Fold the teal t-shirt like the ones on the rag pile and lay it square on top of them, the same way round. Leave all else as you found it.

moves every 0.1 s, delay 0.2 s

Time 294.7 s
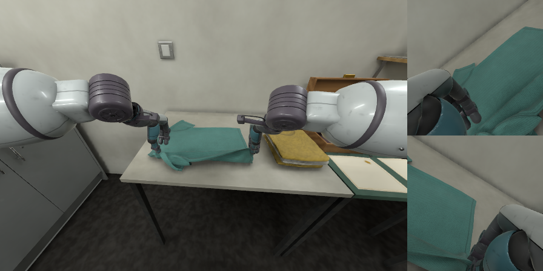C535 R551584357500600500522500598000t520554654i529569656m506559654e650526279 L461579356499600500478500402029t521467653i530418655m506417654e349523282 E503535

L514508488500508500500t500498500i500501500m500501500
L512509490500509500500t501493499i500505499m500503500
L511509491500508500500t500501500i500499500m500501500
L509510492499506499500t500498500i500502500m500501500
L507511493499504499500t499504501i500497501m500499500
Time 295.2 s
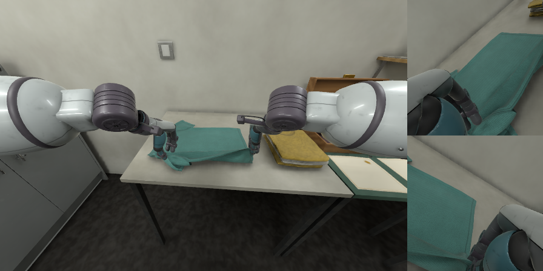C535 R551584358500600500522500598000t520554654i529569656m506559654e650526279 L468583350499600501464500407021t522462652i530422654m506420654e350524284 E503535

L506512494500503500500
L506512495500503500500e502502503
L505512496500503500500e501502502
L504511497500503500500e500502501
L502510498
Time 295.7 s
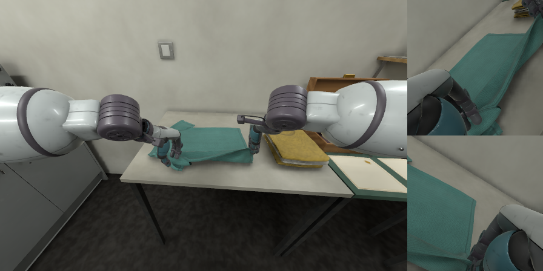C535 R551584357500600500522500598000t520554654i529569656m506559654e650526279 L472589346499600500457500410025t521464653i530420655m506419654e350526285 E503535

L501510499500502500500
hold
L500502500
hold
hold
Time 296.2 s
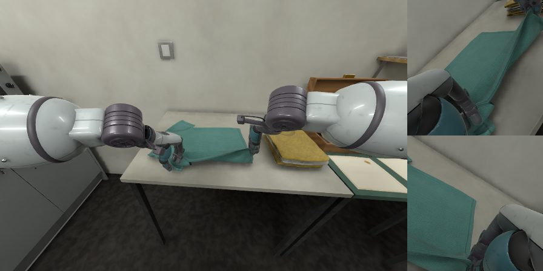C535 R551584358500600500522500598000t520554654i529569656m506559654e650526279 L472593346499600500454500411025t521464653i530420655m506419654e351528285 E503535

hold
L501504500
L501509500500499499500
L501512499
L500513499
L500512499
L500510500
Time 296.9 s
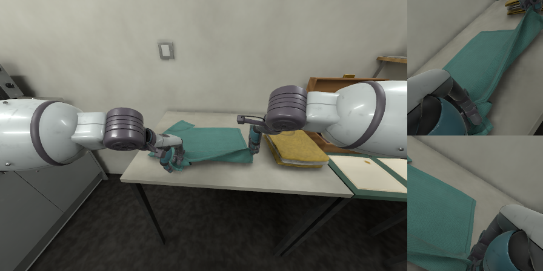C535 R551584358500600500522500598000t520554654i529569656m506559654e650526279 L473596346500600500455500411025t521464653i530420655m506419654e351529286 E503535

L500506500
hold
hold
hold
L500501500
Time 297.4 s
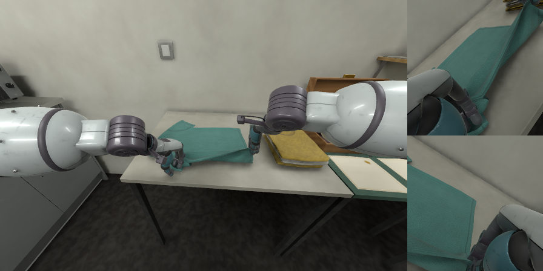C535 R551584358500600500522500598000t520554654i529569656m506559654e650526279 L473600345500600500455500411025t521464653i530420655m506419654e351531286 E503535

L500502500
L500502500
L500502500
L500502500
L500503500
hold
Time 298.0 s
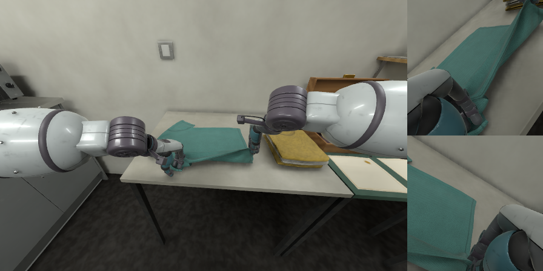C535 R551584358500600500522500598000t520554654i529569656m506559654e650526279 L473601345500600500455500411025t521464653i530420655m506419654e351532286 E503535

hold
Lm500500501
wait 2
Lt500496500i500504500m500502500
Lt500495500i500505500m500505500
Li500505500m500505500
Lt500496500i500506500m500505500
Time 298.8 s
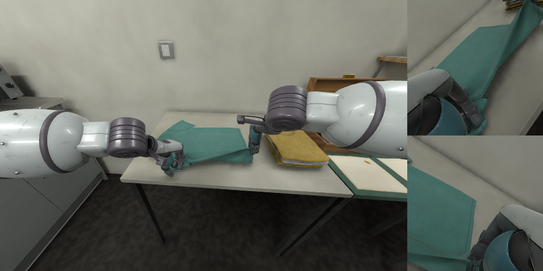C535 R551584358500600500522500598000t520554654i529569656m506559654e650526279 L473601345500600500455500411024t521464653i530420655m506420655e351532286 E503535

Lt500496500i500506500m500505500
Lt500496500i500506500m500505500
Lt500496500i500506500m500505500
Lt500496500i500506500m500505500
Lt500496500i500506500m500505500
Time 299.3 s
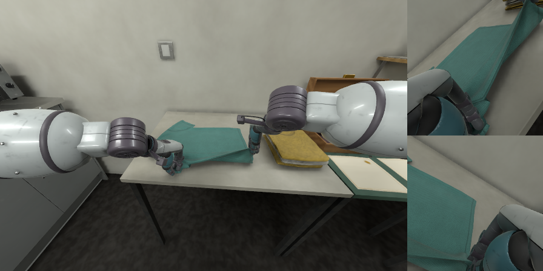C535 R551584358500600500522500598000t520554654i529569656m506559654e650526279 L473601345500600500455500411007t522457653i530430655m506429654e351532286 E503535

L500501500t500496500i500507499m500505500
L500502500t500495500i500506499m500505500
Lt500495500m500505500
Lt500494500m500504500
Lt500493499
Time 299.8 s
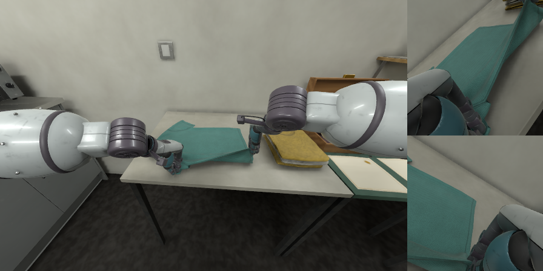C535 R551584358500600500522500598000t520554654i529569656m506559654e650526279 L473602345500600500455500411000t522452654i530437655m506436654e351532286 E503535

R500500500 Lt500491497i500506498m500502499
L500503500t502479492i499514495m500506497
Lt504468486i498520491m501510495
L500502500t504466485i498522490m501511494
hold
Li497521490
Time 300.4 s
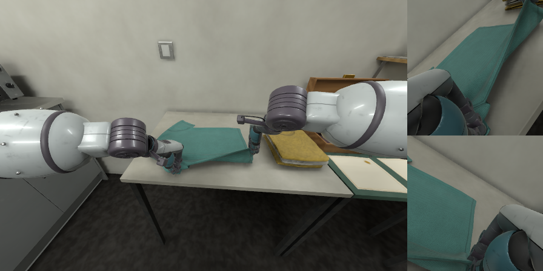C535 R551584357500600500522500598000t520554654i529569656m506559654e650526279 L473602345500600501455501411000t521449654i531439654m506439654e351532286 E503535

hold
hold
L499502500
hold
hold
hold
hold
hold
L500503500
hold
L499502500
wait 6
R500500500 L499500499499500500500
L499497499
R500500499 L499494498499500500500
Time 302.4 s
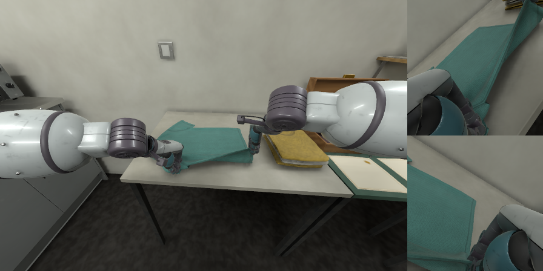C535 R551584358500600500522500598000t520554654i529569656m506559654e650526279 L473602345500600501455501411000t520449654i529439654m505439654e351532286 E503535

L499492498499501500500
R500500498 L498490498
L498489498499501501500
R500500498 L498488497498501501500
R500500498501500500500 L498487496498502501500
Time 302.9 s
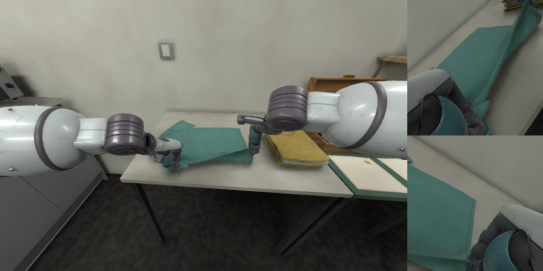C535 R551584357500600500522500598000t520554654i529569656m506559654e650526279 L472599344500600499454499411000t520449654i529439654m505439654e350531285 E503535

R500500498 L496486496498502501500
R500500497 L496485495498501501500
R500499496 L495483494497501501500
R500499495 L494482493497502501500e496488493
R499499496 L493481493497502502500
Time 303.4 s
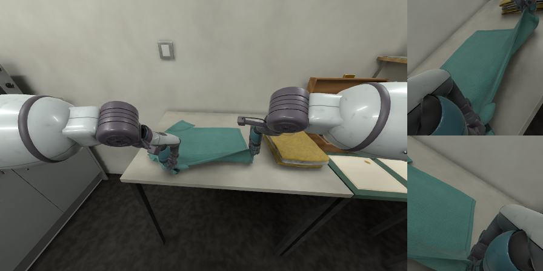C535 R551584356500600501522499598000t520554654i529569656m506559654e650526278 L470592342498600496452496412000t520449654i529439654m505439654e349528283 E503535

R499499496 L494481494
R500499497 L496481496498500501500
L496482499498500501500
R500499500 L497484500498499501500
R500499500 L497485501499497501500
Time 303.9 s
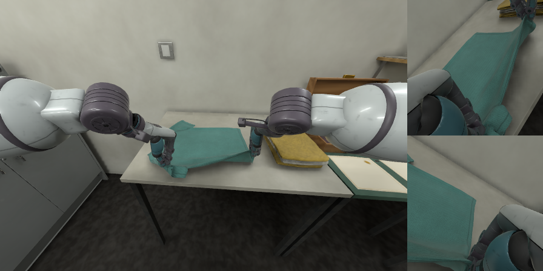C535 R551584354500600501522499598000t520554654i529569656m506559654e651526277 L468583339496600492451491414000t520449654i529439654m505439654e347524280 E503535

L498485502499496501500
R500499500 L498485503500496500500
L499487504500497500500
L499488504500497500500e502492501
L500489504500497500500
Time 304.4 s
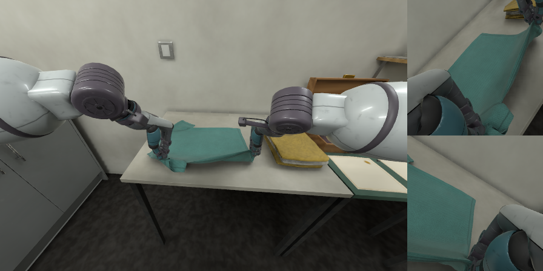C535 R551583354500600501522499598000t520554654i529569656m506559654e651526277 L466575340496599490455489412000t520449654i529439654m505439654e348521280 E503535

L500491504500497500500
R500500499 L500495502
hold
hold
hold
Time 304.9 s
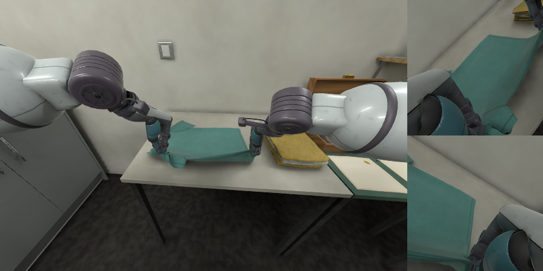C535 R551583354500600501522499598000t520554654i529569656m506559654e651526277 L466570342496599490459489410000t520449654i529439654m505439654e349518281 E503535

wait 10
R500499502499500500500 L500497504500497500500
R500499503 L500494508500494500500
R501499504499500500500 L500493511500492500500
R501500504499500501500 L500493512500492500500
R501499504498500501500 L500493512500491501500
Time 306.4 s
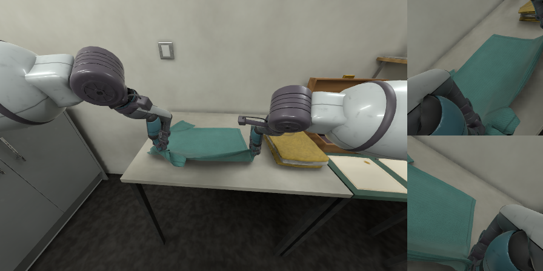C535 R551583354500600500522500598000t520554654i529569656m506559654e650526278 L466569344497599490464489408000t520449654i529439654m505439654e349518282 E503535

R501499504 L501493513500491501500
R501499504498500500500 L500494514500490500500e508491508
R500500505e499497502 L500495515501489500500
R500500506498500500500e498496503 L500496515501489501500
R501499506 L500496516500489501500
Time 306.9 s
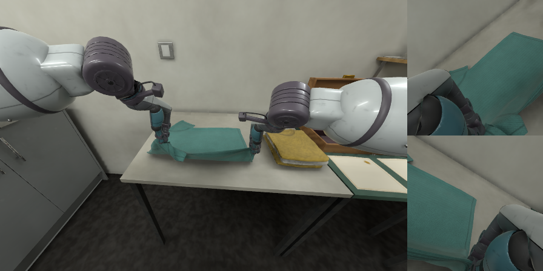C535 R551583356499600497522504598000t520554654i529569656m506559654e650526278 L466565350498599489479489403000t520449654i529439654m505439654e353515286 E503535

R501499506498500501500 L500497516500489500500
R501500506 L500497517501488500500
R501500507498500501500 L500499517500488501500
R500501507498500500500 L501500518500488501500
R500502508497500500500 L500502519499489500500e511495511
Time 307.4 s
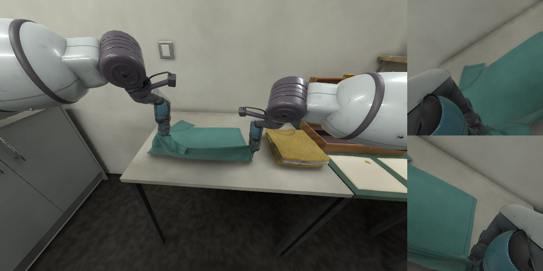C535 R552582359498600494522506597000t520554654i529569656m506559654e649524279 L466563358500599489499489401000t520449654i529439654m505439654e358512291 E503535

R500503508497500500500 L500504520499489500500e511495511
R501504509497500501500 L499506521498489500500
R501505509498500501500 L500507521498489500500
R501507509498500501500 L500509521498489500500
R500506509497500501500 L500510520499489499500
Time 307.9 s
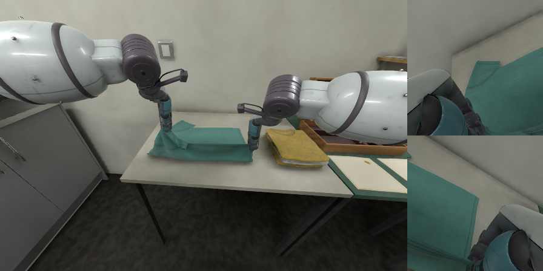C535 R552583363498599489522511597000t520554654i529569656m506559654e647525282 L466565367502599487517487402000t520449654i529439654m505439654e364510298 E503535

R500507509497500501500 L499511520499488499500
R500507509497500500500 L499511519499488500500e512500511
R500507508498500500500 L500511518498490500500
R501506507498500501500 L501511517498492500500
R501505506498500501500 L501511516499494499500
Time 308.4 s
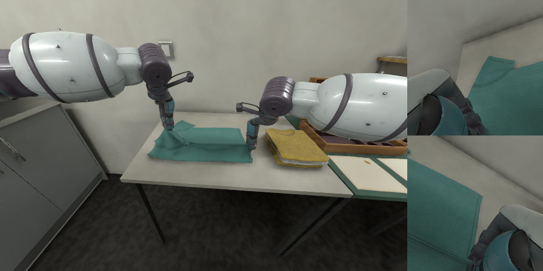C535 R552587368497599484521517596000t520554654i529569656m506559654e645527284 L466571378507599484538483409000t520449654i529439654m505439654e371512304 E503535

R501505507498500501500 L500511516499496499500
R500505506498500500500 L500512515499497499500
R500506506498500500500 L500513514498497499500
R500505506498500500500 L500513513498497499500
R500505505498500501500 L500513513499497499500e508503506
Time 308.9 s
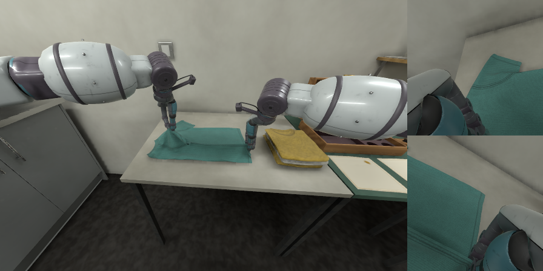C535 R552590371496598480521520596000t520554654i529569656m506559654e644528286 L467576386510598482545479413000t520449653i529439654m505439654e376514309 E503535

R500505504498500501500e497497503 L500514512499497499500
R501505504498500500500e496498504 L500514511499497499500
R501504504498500500500 L500513510498497499500
R500505504498500501500 L501513510
R500505504498500501500 L501512509499498499500
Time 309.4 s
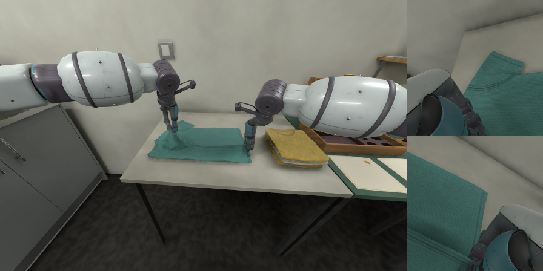C535 R552592373495597477521524595000t520555654i529569656m506559654e642528288 L467583392512597479550476417000t520449653i529439654m505439654e379517312 E503535

R500504503498500500500 L500512508499498499500
R500503503 L500512507499497499500
R500503503499500500500 L500511506
L500506504
hold
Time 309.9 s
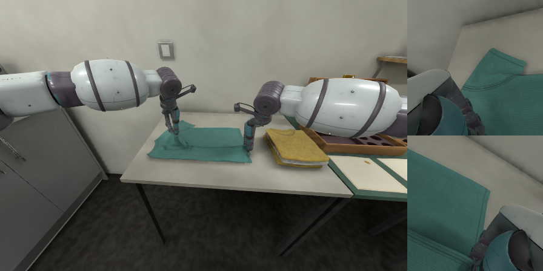C535 R552595375494596474521527594000t520555654i529569656m506559654e641529290 L467590396515596477553473419000t520449653i529439654m505439654e382520314 E503535

hold
hold
hold
hold
L500496496500501500500
L500490491501503501500
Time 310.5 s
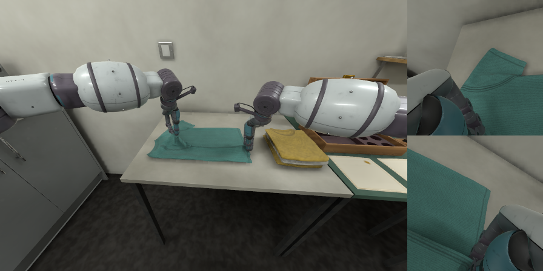C535 R552595375494596473521528594000t520555654i529569656m506559654e641529290 L467590397515596477553473419000t520449653i529439654m505439654e383521315 E503535

L500486487502505501500
Re500499500 L499485486502505501500e490490492
L499486485502505501500
R500500501 L499486484503506502500
L499487484503506502500
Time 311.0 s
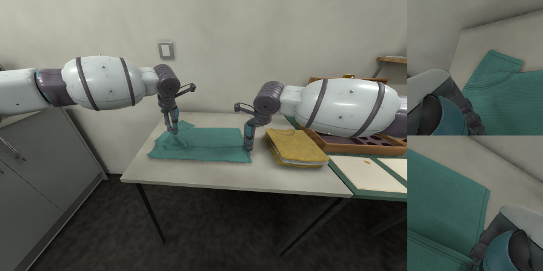C535 R552595375494596473521527594000t520555654i529569656m506559654e641529290 L467585392512597479548476416000t520449653i529439654m505439654e380519312 E503535

R500501501 L499488483503506501500
L500492481502507501500
L499494480502507501500e488494489
L499496478502506501500
R500500501 L498496476502505501500
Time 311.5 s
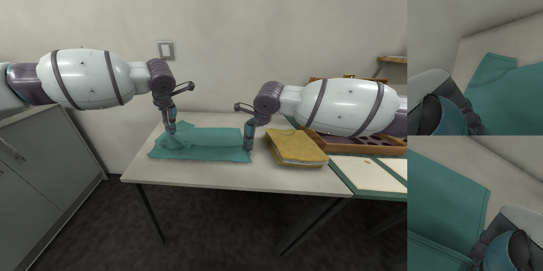C535 R552595375494596473521528594000t520555654i529569656m506559654e640529290 L466579383507598483538482409000t520449653i529439654m505439654e374516307 E503535

L498498474501506501500
L498498475501506501500
R501500501 L498499476502506501500
R501501501 L498499478502506501500e488498488
R500501501 L498498483502505500500
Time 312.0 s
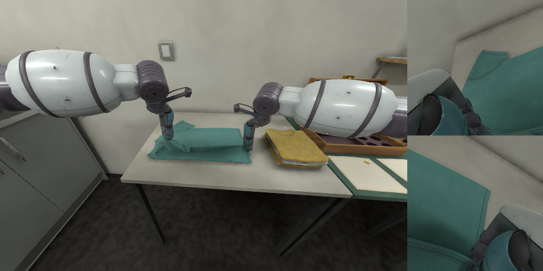C535 R552596376494596473521528594000t520555654i529569656m506559654e640529290 L465579371504599487529486405000t520449654i529439654m505439654e367516302 E503535

R500501501 L499500490501504500500
R500500502499501500500 L500503498499500500500
R500501502 L500508504497496500500
R500502502498500501500 L500512510497493499500
R500502502 L499515514497493499500
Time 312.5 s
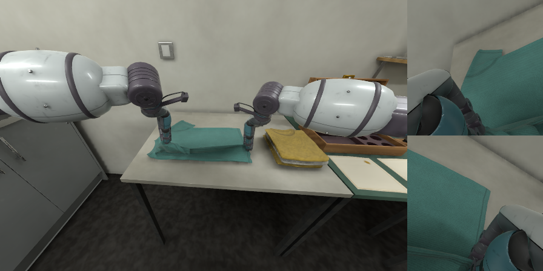C535 R552595376494596473521528594000t520555654i529569656m506559654e640529291 L464578365503599489524489404000t520449654i529439654m505439654e363515298 E503535

R500502502498500500500 L499518514497493499500
R500501502 L499518515497493499500
R500502502499500500500 L499516514497493499500
R500502501499500501500 L500513513497493499500e508502508
R500502501 L500511513497493498500
